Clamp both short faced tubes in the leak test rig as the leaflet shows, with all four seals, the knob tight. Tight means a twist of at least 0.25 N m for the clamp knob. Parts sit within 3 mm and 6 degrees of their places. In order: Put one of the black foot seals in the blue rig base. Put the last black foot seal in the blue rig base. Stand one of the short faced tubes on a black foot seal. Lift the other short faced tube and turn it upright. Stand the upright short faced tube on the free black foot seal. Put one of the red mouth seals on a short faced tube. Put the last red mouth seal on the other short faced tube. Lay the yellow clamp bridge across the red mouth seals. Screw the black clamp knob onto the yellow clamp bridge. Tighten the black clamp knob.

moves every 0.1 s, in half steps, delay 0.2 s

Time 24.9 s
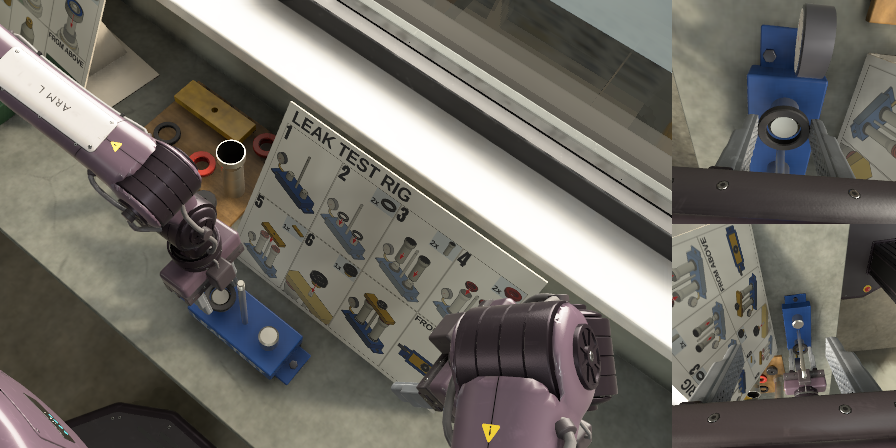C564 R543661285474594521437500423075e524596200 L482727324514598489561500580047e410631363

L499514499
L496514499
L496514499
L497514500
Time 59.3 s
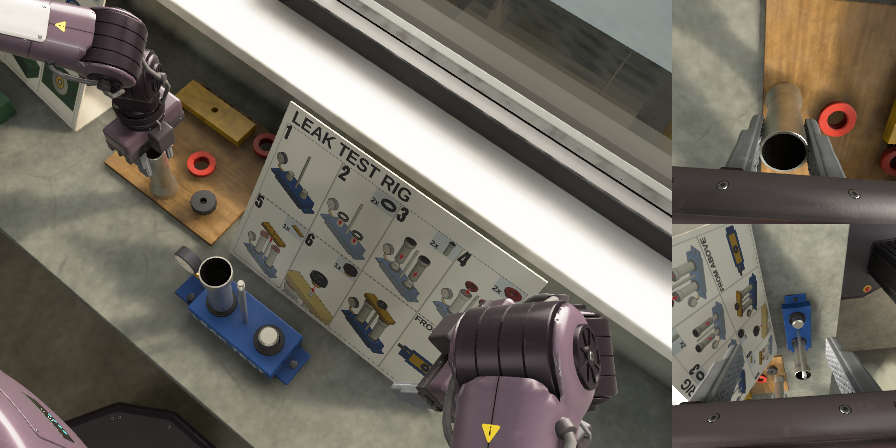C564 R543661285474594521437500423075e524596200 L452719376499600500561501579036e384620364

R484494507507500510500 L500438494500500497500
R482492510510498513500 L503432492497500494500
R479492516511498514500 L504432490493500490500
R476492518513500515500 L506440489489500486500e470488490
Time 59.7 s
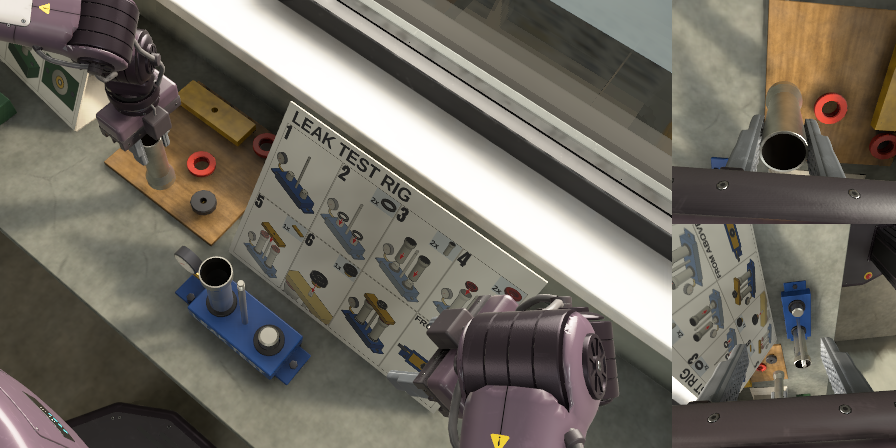C564 R541660287468591526437500422066e526598198 L452709376501600499561500579036e382617362

R476492518513500515500 L506452486486500480500
R476492516513500515500 L506460483483500477500
R476492516511500514500 L504462482482500476500
R476490516511500514500 L504462482482500476500
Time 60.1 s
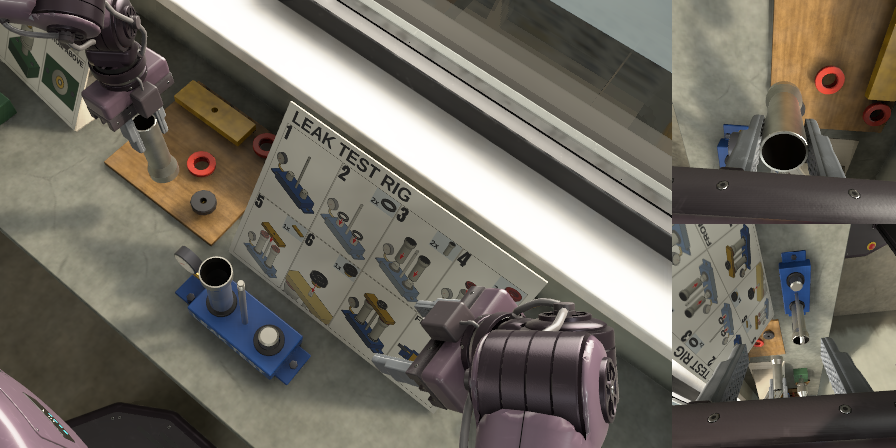C564 R537659291458584534437500422066e530605195 L454697373513599490561500579036e374615360

R477490514513500515500 L507462482483500475500
R479492516513500515500 L508462480483500475500
R479492516511498517500 L508462480482500476500
R477492514513498515500 L507462482482500476500
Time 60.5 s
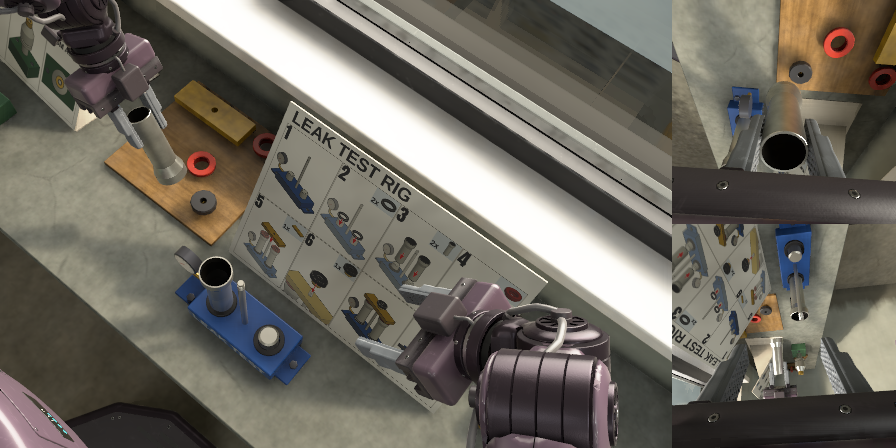C564 R532657295449575541437500422066e533612193 L456689369531592477561500579036e363620360

R477492514513500515500 L507462482480500475500
R477490514513500515500 L506460480480500475500
R479490516511500514500 L506460480483500475500e467522490
R479490516511500514500 L508460480483500475500
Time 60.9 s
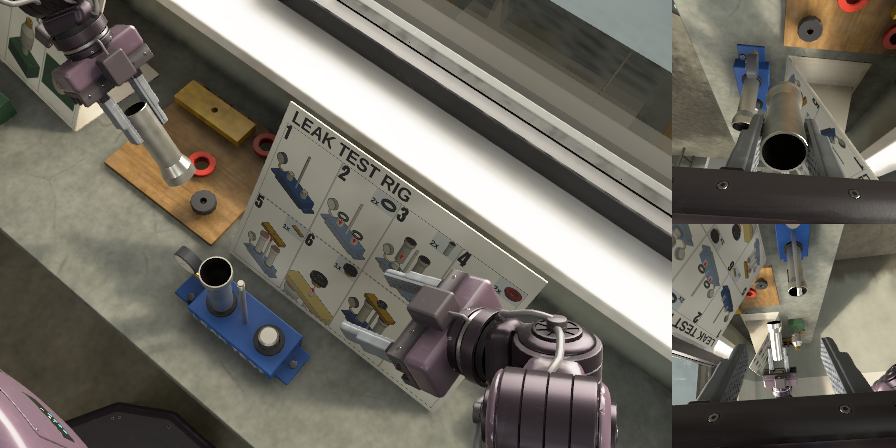C564 R527655299440565547438500422066e537620191 L458681365547581464561500579036e355625358

R479490516513500515500 L510460479480500475500
R480490514513500515500 L513464476480500475500
R480492514511500517500 L517466474483500475500
R479492513511500517500 L524466470483500475500
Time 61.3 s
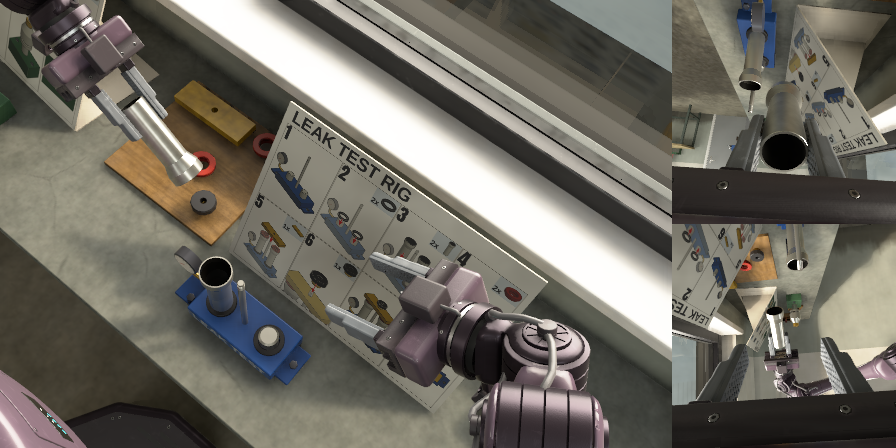C564 R523653303433552553438500421066e539629190 L461671360562563453561500579036e346633356

R482490513513500515500 L527470467480500475500
R482490513513500515500 L531472463480500475500
R480490514513500515500 L535474462481498473500
R480490514513500515500 L537476460481498473500
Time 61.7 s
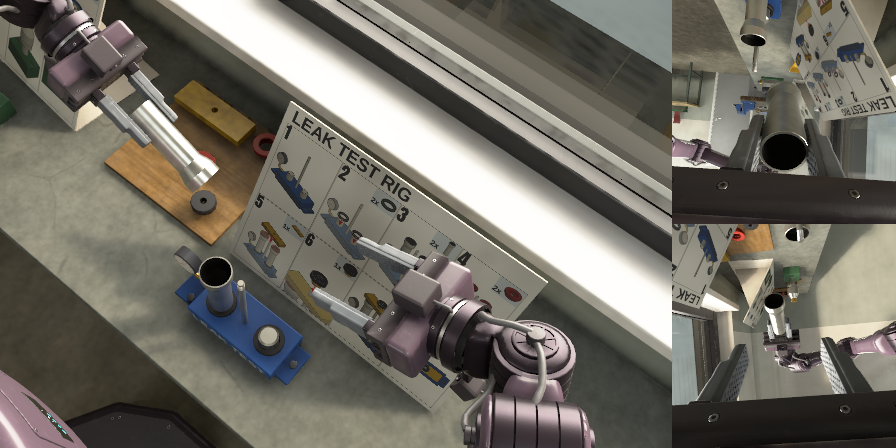C564 R519652306428540556439499421066e540633189 L466666354571545446561500579036e344637355

R479490513513500515500 L537474460480500475500
R479490513513498515500 L535474462482500476500
R479490513513498515500 L535474462483500475500e518508513
R479490513511500514500 L535472462481500473500
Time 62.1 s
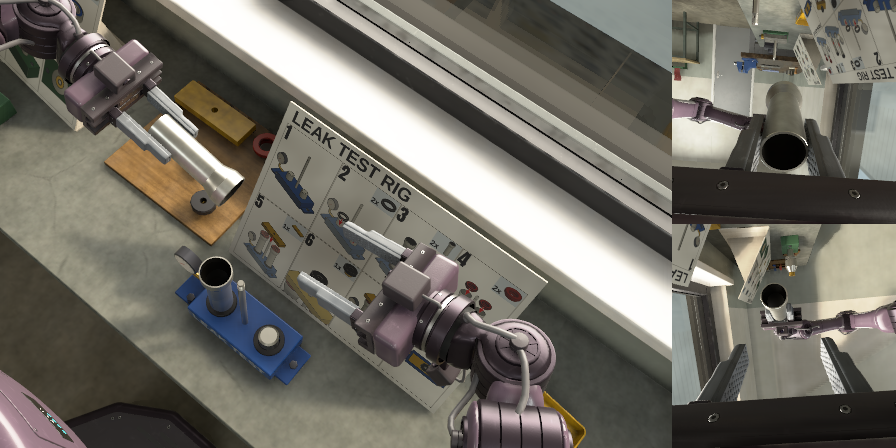C564 R515650310423526559439500421066e541637189 L474660346577523441560500580036e343642355

R480488511511500514500 L534472463481500473500
R480488511511500517500 L530474465483500477500
R482490513511500517500 L527478470486500480500
R484490510511500514500 L521482476489500483500
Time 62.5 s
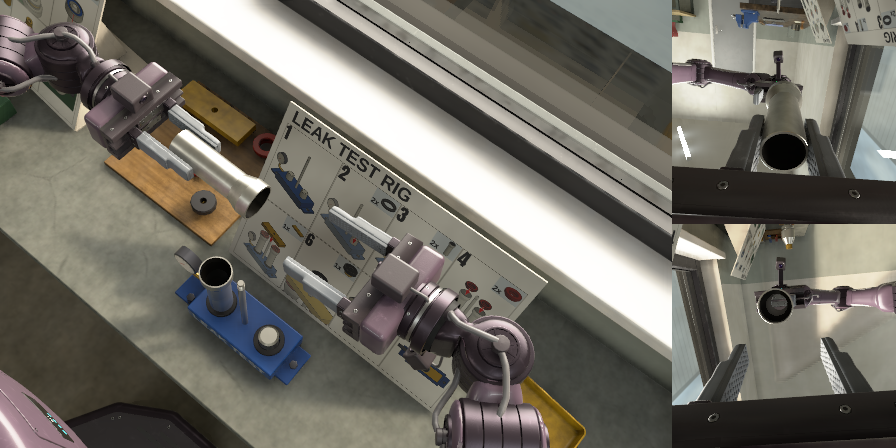C564 R511648314421512560440500420066e542638190 L482655338580500440560500580036e348644358

R486490509510500510500 L514484480489500486500
R489492506507500507500 L510486484491500489500
R492494503504500507500 L506490489494500492500
R494498500 L503494492
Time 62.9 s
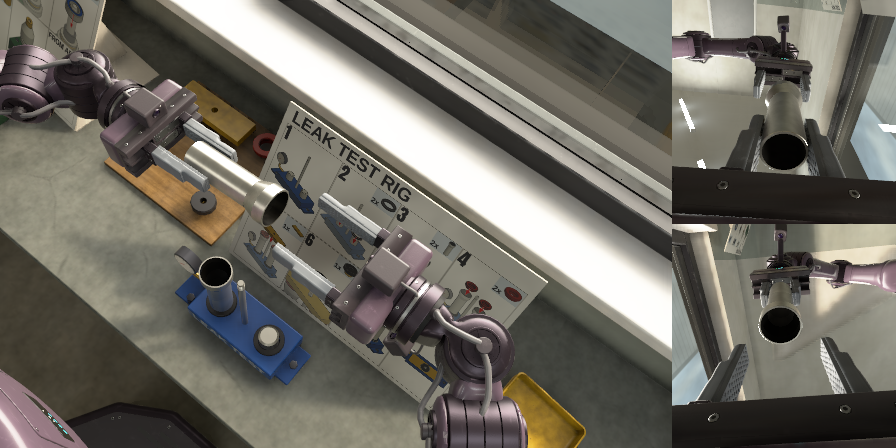C564 R508646316420500560440500420066e543638193 L487651333579486440560500580036e353647361

hold
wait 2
R497498497
R496498499500500500492
R490500501
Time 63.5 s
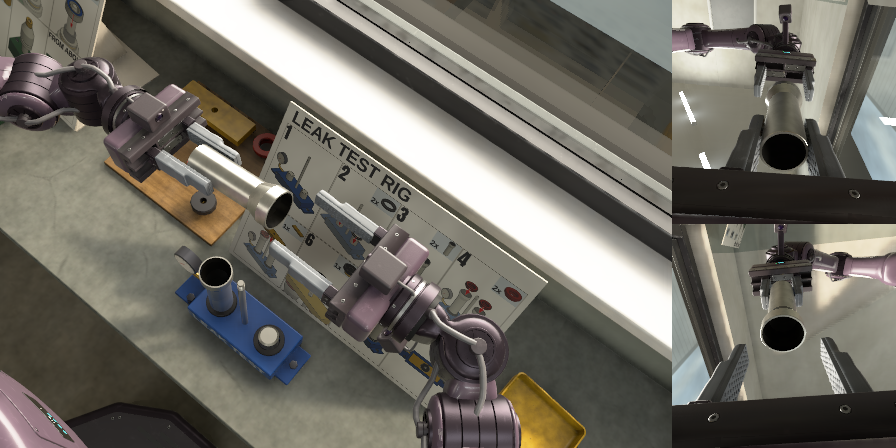C564 R508646317420497560440500420066e544638194 L488650332579483440560500580036e355648362

R484502507
R477502511
R473502516
R470504516
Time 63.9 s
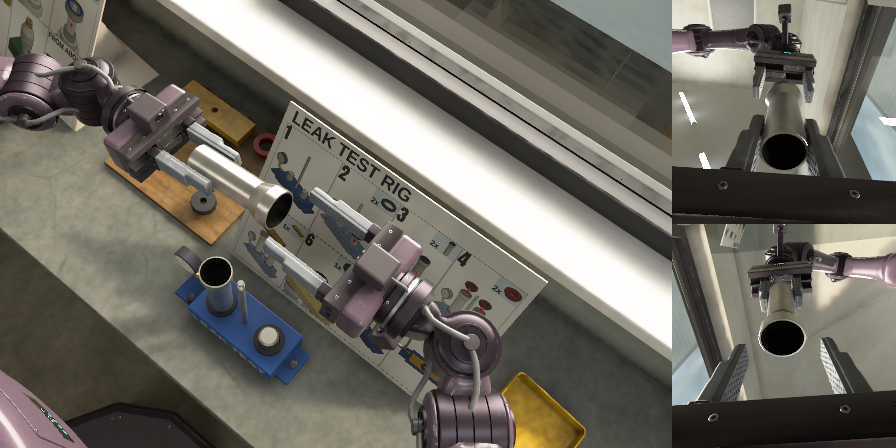C564 R506646318420497560440500420066e544637195 L488650332579483440560500580036e355648362

R472506514
R477502511
R483500509
hold
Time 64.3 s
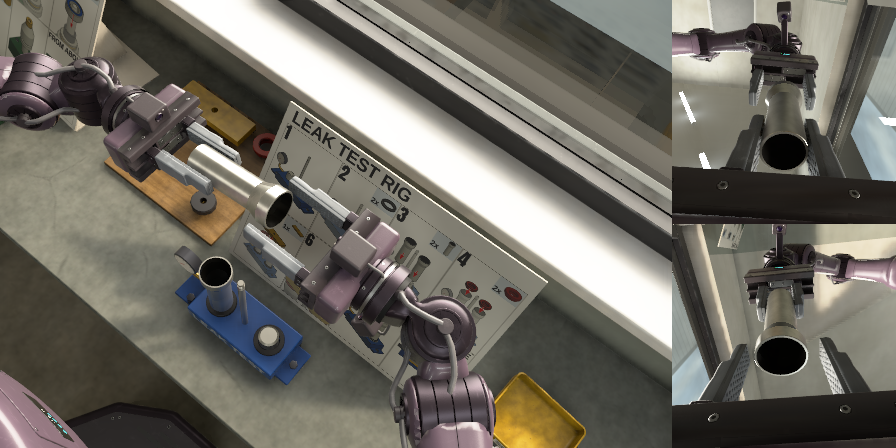C564 R500647322420497560440500420058e545634200 L488650332579483440560500580036e355648362

hold
R499498499
hold
hold
hold
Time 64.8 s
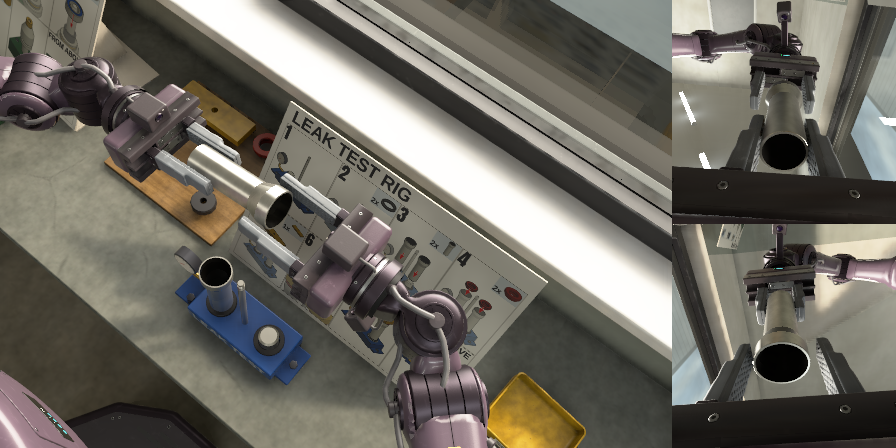C564 R499647323420497560440500420058e546633202 L488650332579483440560500580036e355648362

R499500499501500499460
R500500500501500499460
R499498499500500500460
R499498499
R497498497500500500460
R497498497500500500490
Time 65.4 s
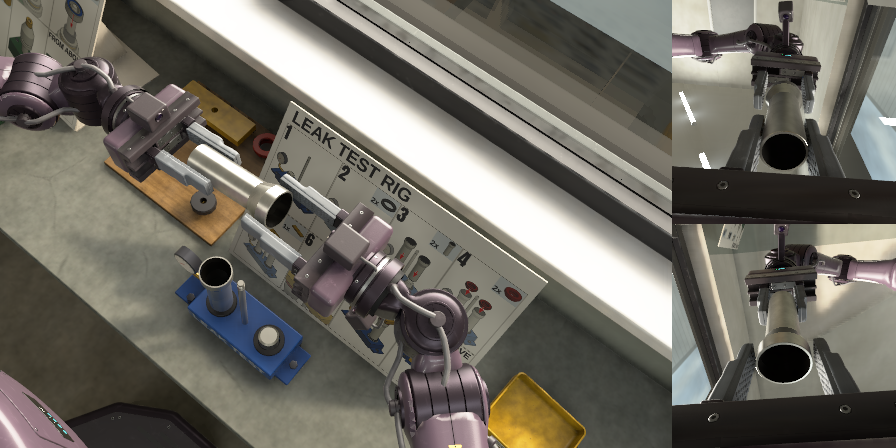C564 R499647323420497560440500420046e546633202 L488650332579483440560500580036e355648362

R497498497500500500490
R497498497500500500490
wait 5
L499500499500498500529
hold
hold
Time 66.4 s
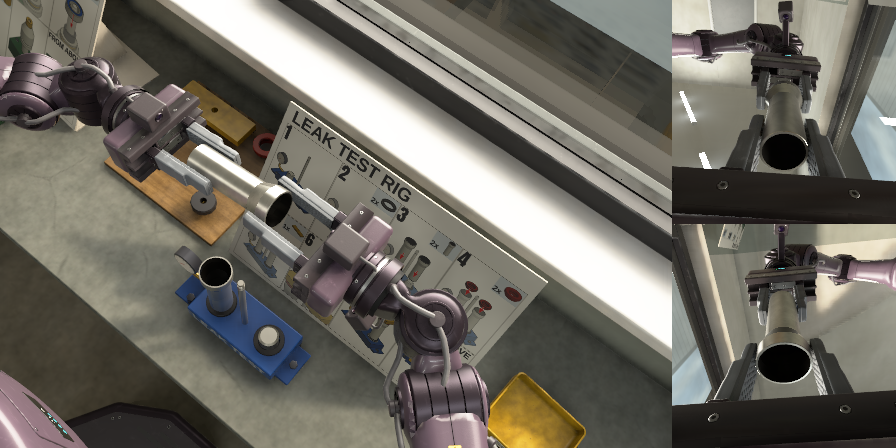C564 R499647323420497560440500420046e546633202 L488650332578483440561500580036e355648362

hold
hold
hold
R499498499
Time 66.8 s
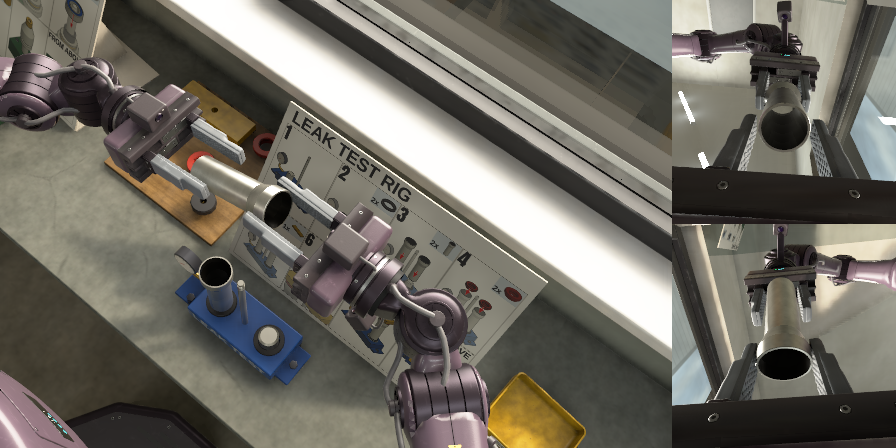C564 R499647323420497560440500420046e546633202 L488650332579483441560500580057e355648362

hold
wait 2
R499498496499500499500 L486500506
R500500494497500494500 L472504514
R499500493496500493500 L461506526
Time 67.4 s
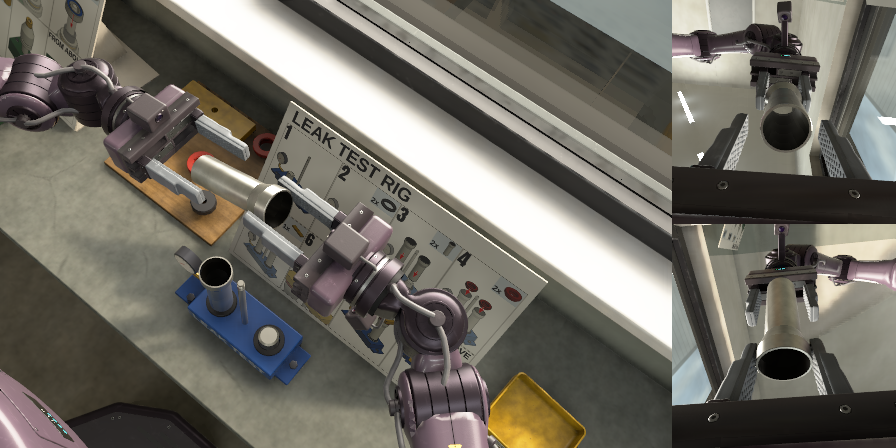C564 R499647323420497560440500420046e546633202 L488650332579483441560500580065e355648362

R500502492494500492500 L453510533501502501500e470494485
R503504492490500487500 L451516538506502506500
R504506490490500484500 L454520541510500513500
R504506487489500483500 L466524540514500520500
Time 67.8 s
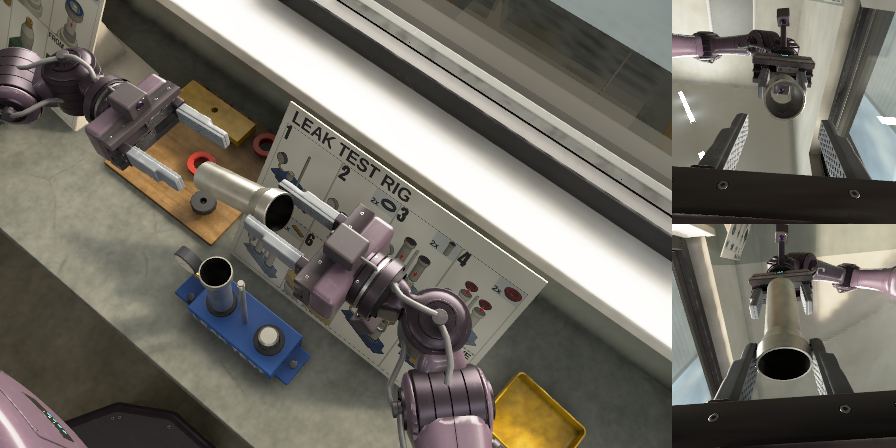C564 R499648322420504560440500420046e545632200 L480652338579484441560500580065e348648358

R506506486486500480500 L478526534517500523500
R507508484484500479500 L487528533520500525500
R508510483484500479500 L490530533523500528500
R507510484486500480500 L490528533521500530500
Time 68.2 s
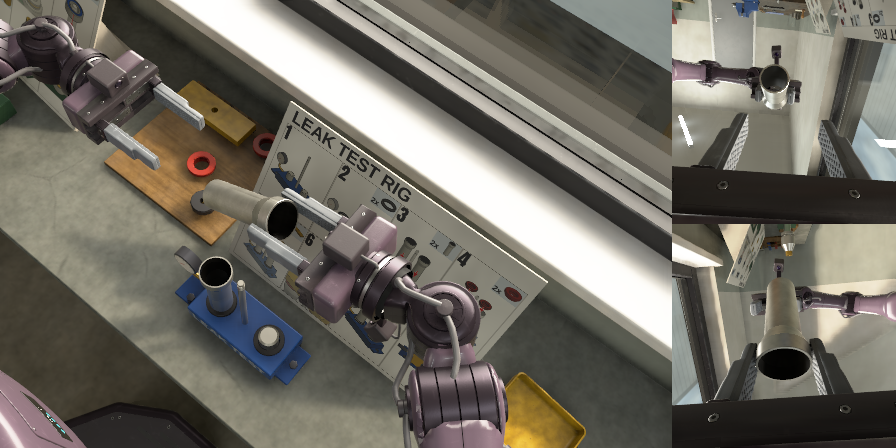C564 R501650320422521559440500420046e543629198 L473658346580500440560500580065e342646354

R507508484486500480500 L490528533521500530500
R507508484484500479500 L489528534521500530500
R507508484484500479500 L487528533521500530500
R507508484484500479500 L486530534523500531500
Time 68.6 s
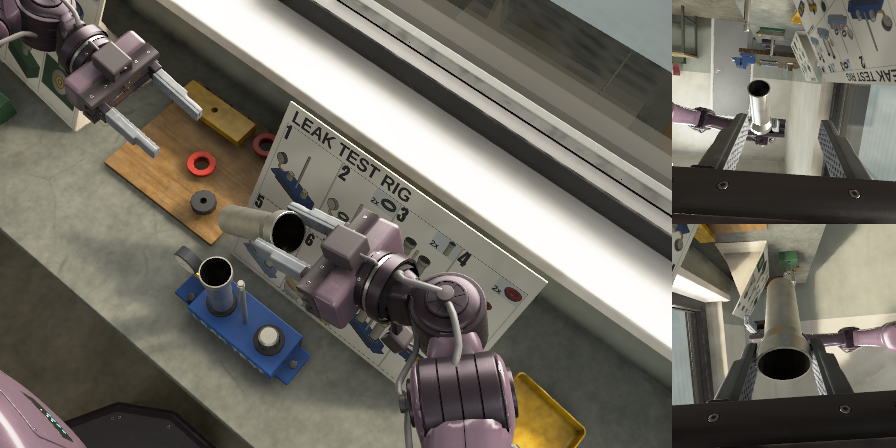C564 R503652317427540555440500420046e541623196 L471664354577526442560500580065e344642355

R508506483484500479500 L486530534523500531500e537454514
R508506483486500480500 L487528533523502528500
R508506483486500480500 L487526533523500528500
R510508484484500479500 L487528533521500530500
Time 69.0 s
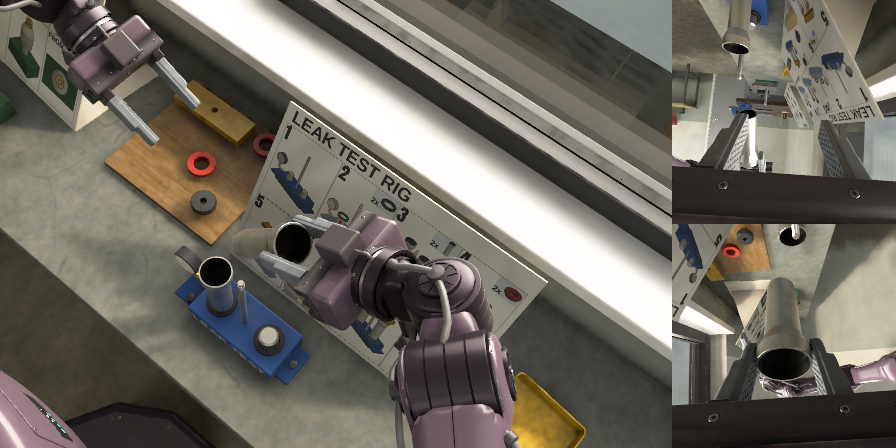C564 R504655314435558549440500420046e538615197 L468671362568552448560500580065e349634358

R510506484484500479500 L487530533521500530500
R507508484486500480500 L492536531521500530500
R504514484486500480500 L494542528523500531500e559458505
R500524486484500479500 L499548527524500530500
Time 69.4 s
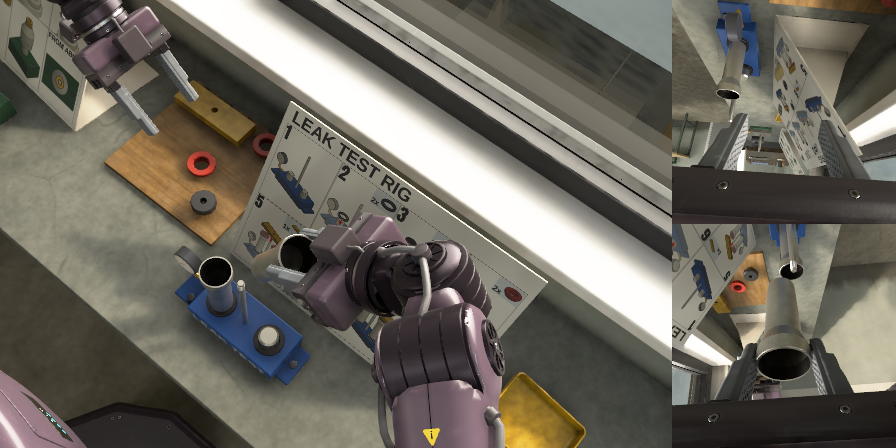C564 R507657311445573541440500420046e533606200 L466678370554573458561500580065e358625360

R493532487484500479500 L502552527523500528500
R484540490486500477500 L502556527521500530500
R479550493486500480500 L503556525521500530500
R479554496487500485500e507492544 L503556525523500528500e576496508
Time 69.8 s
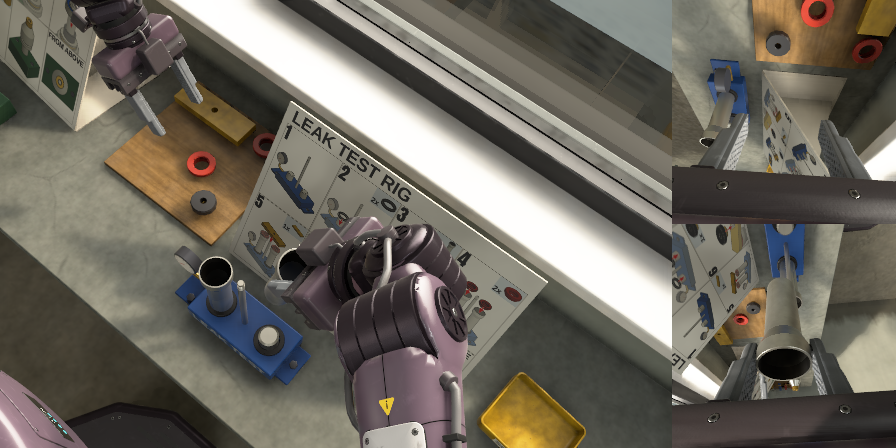C564 R507662309458585532440500420046e528598204 L465688377536589472561500579065e371618361

R482558496490500487500e523508545 L504556524523500528500
R487560499494500492500e526514542 L504556521521500527500
R489562500497500494500e527520541 L504560518518500524500
R490560501 L501570513514500520500
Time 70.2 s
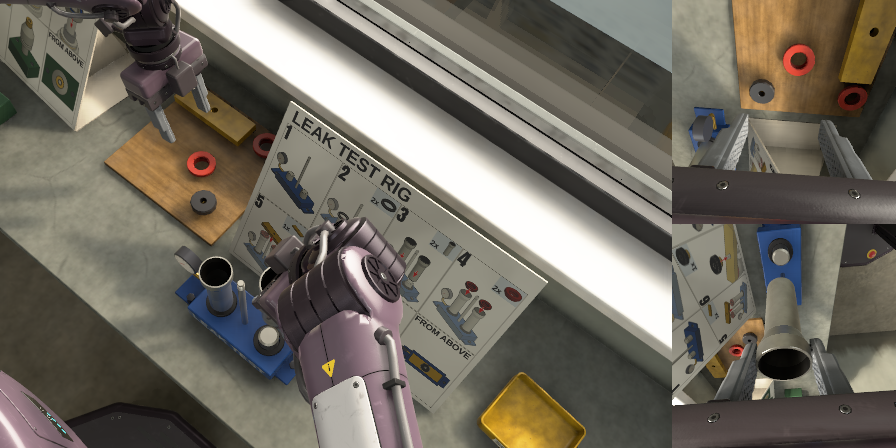C564 R503674308469592523440500420046e528595212 L466701383516598488561500579065e387616362

R492554503 L499578510510500513500e547548513
R492542503e519520530 L499574504506500506500
R490534501e523528525 L497564503
R492524500 L497548500503500500500
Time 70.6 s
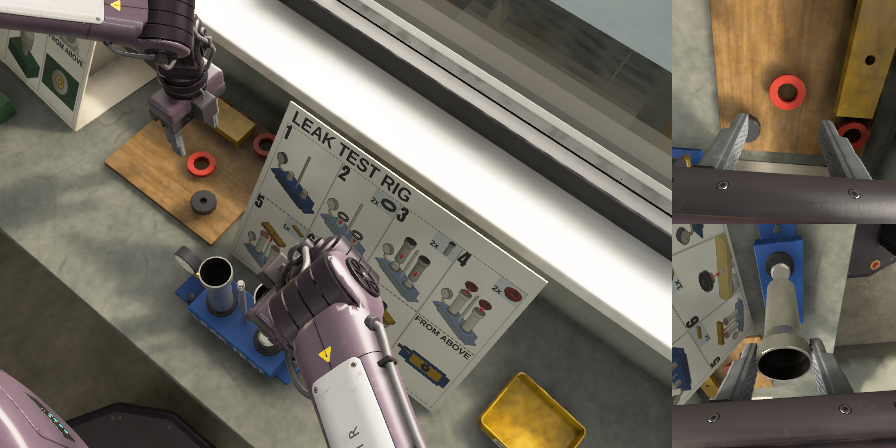C564 R501688309472593522440500420046e533599219 L467717387501600498561501579065e400621363

R494516497 L497532497e507530507
R497508497499500499500 L499514496
L497504497
hold
